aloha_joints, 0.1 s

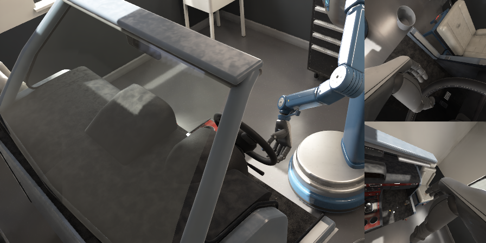R joints 108 14 -69 71 -113 98 -128, 842 6 1773, 0 0 -100, 100 0 0, 136, tips 21 -15 175, 30 148 177, 6 149 178, -18 150 173, -40 147 146. L joints 32 62 -89 101 7 -78 -80, 519 614 985, 73 65 -23, 44 -19 88, 65, tips 21 -23 177, 30 -109 178, 6 -109 177, -18 -108 173, -39 -110 155. Torso joints 755. Camera 672 2044 2513, 13 -74 -66, -99 -6 -13
[0.563, 1.090, -1.550, 1.756, 0.121, -1.363, -1.393, 0.48, 0.021, -0.023, 0.177, 0.030, -0.109, 0.178, 0.006, -0.109, 0.177, -0.018, -0.108, 0.173, -0.039, -0.110, 0.155, 1.885, 0.246, -1.209, 1.237, -1.970, 1.713, -2.239, 1.00, 0.021, -0.015, 0.175, 0.030, 0.148, 0.177, 0.006, 0.149, 0.178, -0.018, 0.150, 0.173, -0.040, 0.147, 0.146, 0.755]

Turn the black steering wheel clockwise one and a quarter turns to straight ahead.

[0.533, 1.049, -1.481, 1.742, 0.078, -1.242, -1.156, 0.52, 0.021, -0.020, 0.176, 0.030, -0.111, 0.178, 0.006, -0.111, 0.177, -0.018, -0.111, 0.173, -0.039, -0.114, 0.155, 1.886, 0.247, -1.209, 1.242, -1.970, 1.714, -2.236, 1.00, 0.021, -0.015, 0.175, 0.030, 0.148, 0.177, 0.006, 0.149, 0.178, -0.018, 0.150, 0.173, -0.040, 0.147, 0.146, 0.755]
